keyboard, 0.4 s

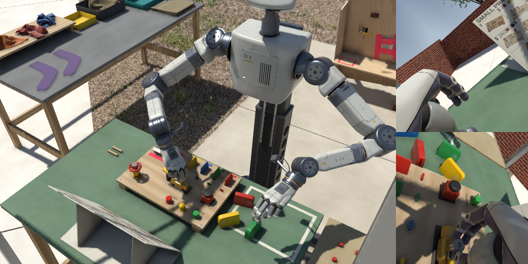R -104 1071 975, -1 100 0, 54 1 -84, 12, tips 12 34 124, 25 61 125, 6 61 125, -10 41 57, -22 41 52. L 186 1006 727, -37 87 -33, 65 50 58, 41, tips 15 -19 124, 24 -75 126, 7 -74 125, -10 -40 66, -22 -39 60. Base. Camera 2013, -2 65 76, 100 3 0

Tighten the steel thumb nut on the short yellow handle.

R> d1 e43 x12
